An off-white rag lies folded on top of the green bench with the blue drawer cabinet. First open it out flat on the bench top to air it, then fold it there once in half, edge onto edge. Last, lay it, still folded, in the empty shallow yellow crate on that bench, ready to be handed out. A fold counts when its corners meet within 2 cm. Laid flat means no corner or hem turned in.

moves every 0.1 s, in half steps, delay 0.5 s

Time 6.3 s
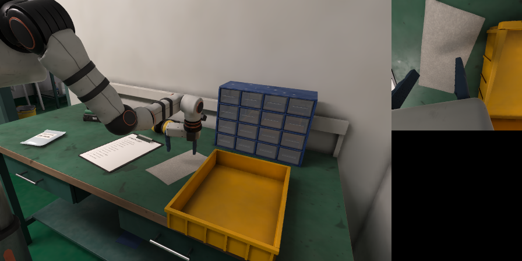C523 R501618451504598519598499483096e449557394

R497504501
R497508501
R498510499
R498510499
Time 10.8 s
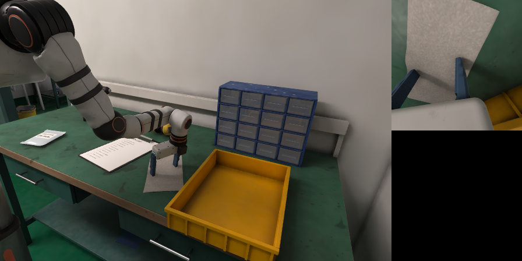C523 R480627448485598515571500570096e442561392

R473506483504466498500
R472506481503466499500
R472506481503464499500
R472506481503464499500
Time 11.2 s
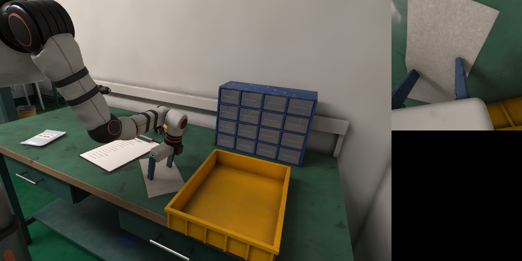C523 R475627445482598510551500586096e439562390

R473506479503466499500
R474506477503466499500
R472506476503466499500
R471506475503466499500
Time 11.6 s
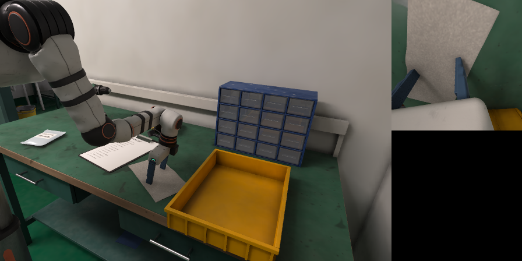C523 R469627441480598505526500596096e436564387

R472506476503466499500
R474506477502468501500
R483506485503480502500
hold
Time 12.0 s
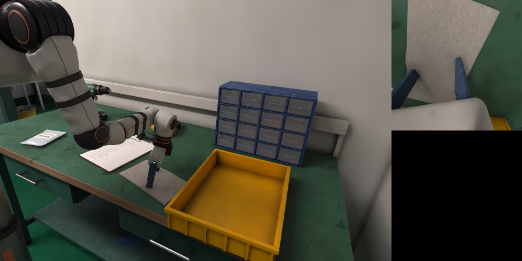C523 R464627436480598500501500600096e432565384

R497506498502498501500
hold
hold
R511470481505498496500
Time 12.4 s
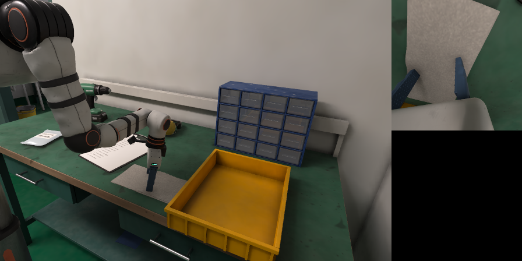C523 R459627431480598496479500598096e428566382

R525442459505494491482
R539446439506492490500
R545462429505492489464
R544474431505494489500
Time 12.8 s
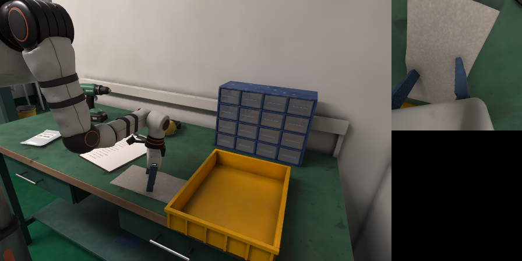C523 R459627431480598495479500598096e427566382

R541486436503494490486
R540494442501494491500
R538498446501494491496
R537512443499494490500
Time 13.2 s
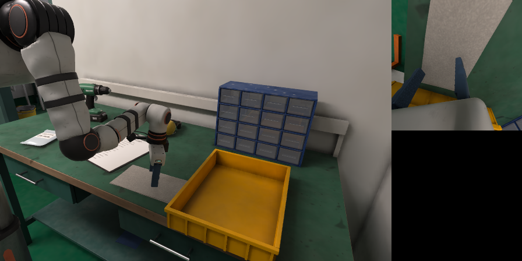C523 R467617419489599498474499597060e436561363

R537522443496496491500
R525514463497498493500
R509504489
hold
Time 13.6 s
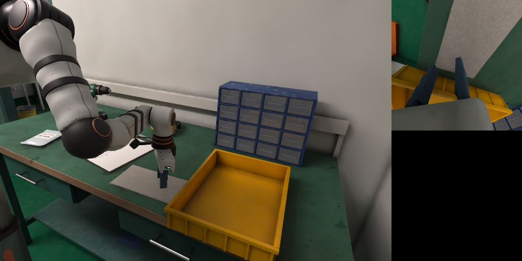C523 R477615406496600500470499595042e452544345

hold
hold
hold
hold
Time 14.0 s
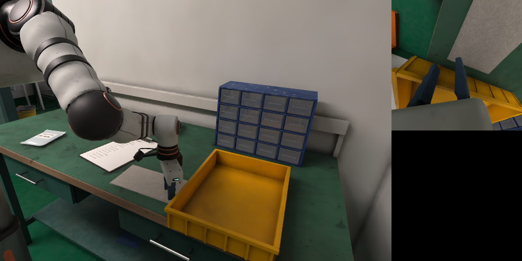C523 R482618398500600499468501595042e457535341

R499502502
hold
hold
hold
R504522505503510499503
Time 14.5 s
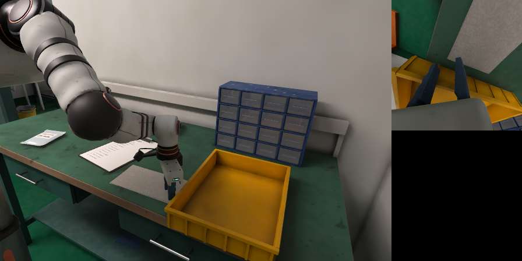C523 R482618398501600498468502595042e457535341

R508544507506520501500
R503544507
R500532504
R498516503
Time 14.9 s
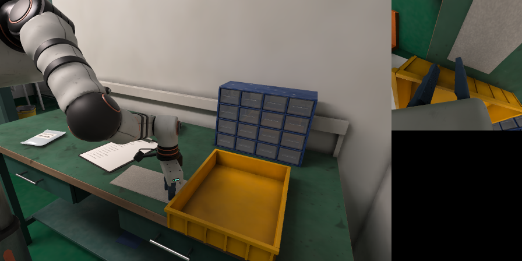C523 R482618398501600498468502595042e456536342

hold
R497500501500502500500
hold
hold
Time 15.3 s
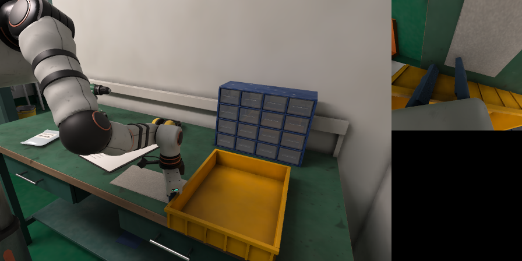C523 R483627399499600501476499597045e449546345

hold
hold
hold
hold
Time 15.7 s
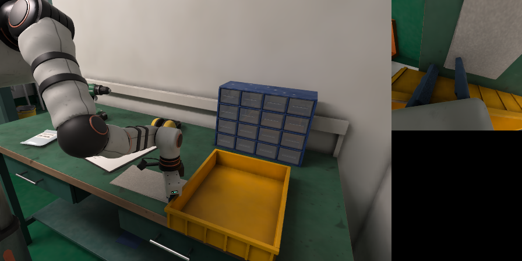C523 R483628399500600501477499597045e448547346

R499502502
hold
hold
R499502502498500499486
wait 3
R499502502500500500485
hold
R499502502500500500484
hold
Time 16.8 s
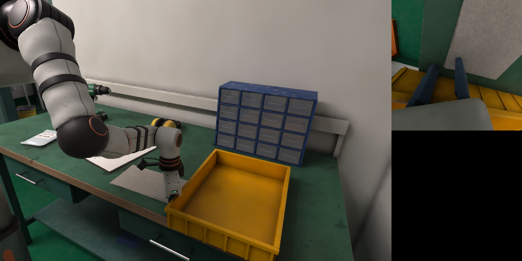C523 R483628399500600501477499597031e448547346

hold
R500502500
hold
hold
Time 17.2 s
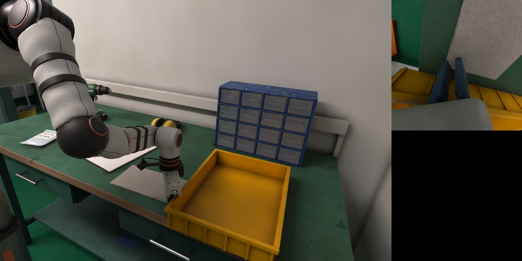C523 R483628399500600501477499597011e448547346

R498478515500504500500
R496454530500508500500
R497438543500516500500
R501430552500524500500
R507430558499530502500
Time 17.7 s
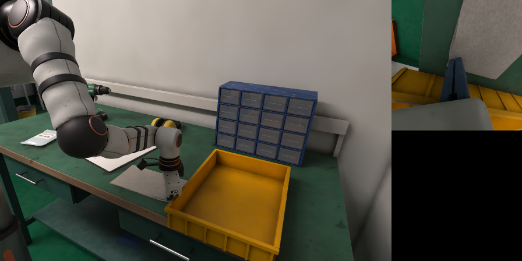C523 R483628399500600501477499597002e448547346

R513434564499534502500
R524444568500536500500
R535454570500534500500
R544468571500532500500
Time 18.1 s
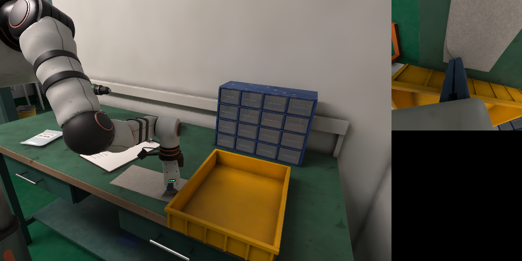C523 R483617406501600501487499599002e453544347

R547484573498528499500
R544504571499518497500
R535516561499510497500
R519512537
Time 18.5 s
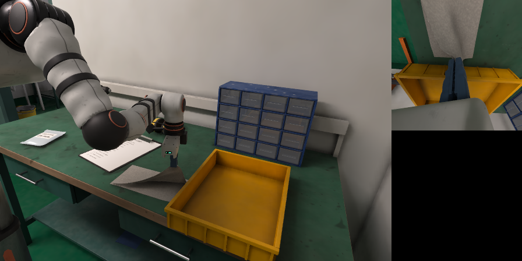C523 R487604419500600500513500599002e455551361

hold
hold
hold
hold
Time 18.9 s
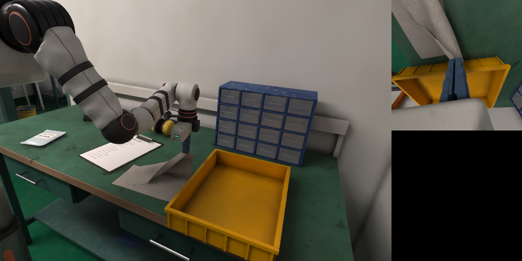C523 R497602435499600500529501596002e453556386

hold
R515508518500508500500
R532518536500518500500
R536522541501526498500
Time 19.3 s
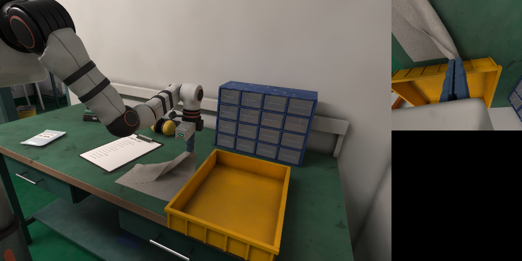C523 R498603438500600500530500595002e452556388

R533522539501532498500
R527522533501534498500
R523524528499534497500
R518524520500530496500
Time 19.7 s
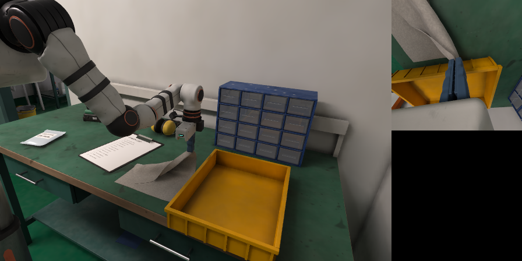C523 R501604440499600500534501594002e453554395

R513526517502526497500
R512528514504524498500
R511528513505520496500
R511534513509514489500
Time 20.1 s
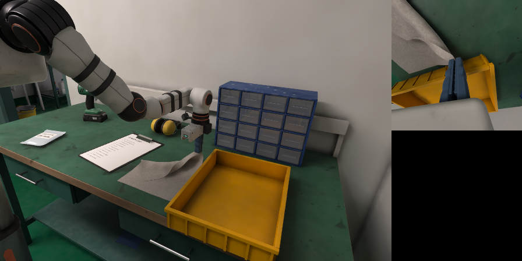C523 R508610448499600500555501583002e455548408

R509538512512510484500
R505524508
R502506501
R498498499501500498500
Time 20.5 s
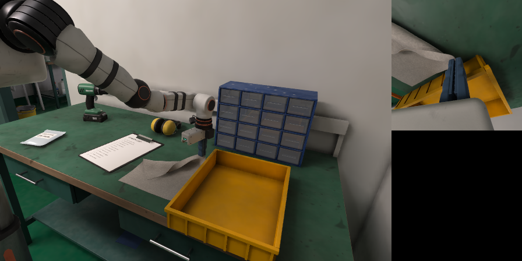C523 R511617452501600501570498571002e457540416

hold
hold
hold
hold
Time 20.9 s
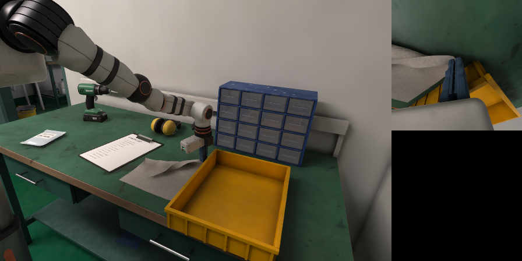C523 R513623454508599507574489566002e457538418

hold
R497498498500500500526
hold
hold
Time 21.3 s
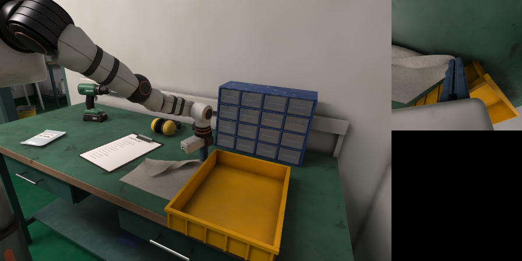C523 R513623454509599507574488566002e456540417

hold
R497496501
R496484500500498500500
R492472498500494500500
R488468493500492500500
